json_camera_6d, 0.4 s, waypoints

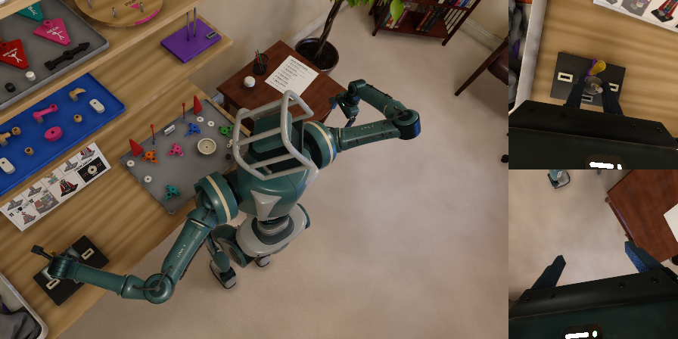R 385 -234 1691, -15 45 88, -39 -84 37, 110. L -675 317 1309, -46 12 88, 65 -62 43, 31. Base. Camera 1553, 15 -45 -88
{"right": {"position": [0.385, -0.234, 1.691], "rotation": [-0.908, 0.291, -0.300, -0.392, -0.844, 0.366], "gripper": 0.110}, "left": {"position": [-0.675, 0.317, 1.309], "rotation": [-0.602, -0.771, -0.207, 0.653, -0.624, 0.429], "gripper": 0.031}, "base": [0.000, 0.000, 0.000]}

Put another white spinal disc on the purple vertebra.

{"right": {"position": [0.384, -0.234, 1.691], "rotation": [-0.908, 0.291, -0.300, -0.392, -0.844, 0.366], "gripper": 0.110}, "left": {"position": [-0.681, 0.342, 1.354], "rotation": [-0.441, -0.772, -0.459, 0.654, -0.626, 0.425], "gripper": 0.028}, "base": [0.000, 0.000, 0.000]}
